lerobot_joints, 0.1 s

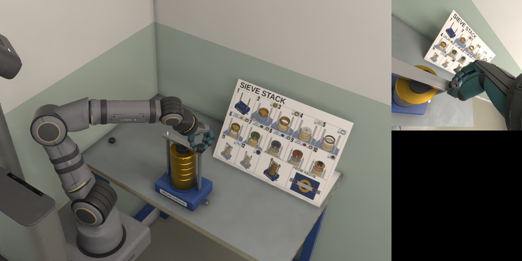R joints 74 -29 33 121 33 52 -30, 374 -142 240, -1 1 -100, 92 -38 -2, 18, tips 12 25 104, 17 55 105, 3 56 105. Torso joints 426. Base. Camera -506 -713 1207, 63 42 -65, 56 -83 1
{"j1.pos": 73.7, "j2.pos": -29.1, "j3.pos": 32.9, "j4.pos": 121.4, "j5.pos": 33.3, "j6.pos": 51.6, "j7.pos": -30.4, "grip.pos": 22, "thumb_x.pos": 12.2, "thumb_y.pos": 25.1, "thumb_z.pos": 103.9, "index_x.pos": 16.6, "index_y.pos": 55.3, "index_z.pos": 104.8, "middle_x.pos": 3.3, "middle_y.pos": 55.7, "middle_z.pos": 104.8, "t1.pos": 426.5, "forward.pos": 0.0, "left.pos": 0.0, "turn_left.pos": 0.0}

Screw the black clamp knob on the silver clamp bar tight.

{"j1.pos": 96.5, "j2.pos": -47.1, "j3.pos": 53.6, "j4.pos": 117.8, "j5.pos": 26.7, "j6.pos": 58.0, "j7.pos": 16.3, "grip.pos": 4, "thumb_x.pos": 16.3, "thumb_y.pos": 53.2, "thumb_z.pos": 91.2, "index_x.pos": 16.7, "index_y.pos": 36.7, "index_z.pos": 97.6, "middle_x.pos": 3.8, "middle_y.pos": 46.0, "middle_z.pos": 100.9, "t1.pos": 427.4, "forward.pos": -0.2, "left.pos": -0.1, "turn_left.pos": 0.0}
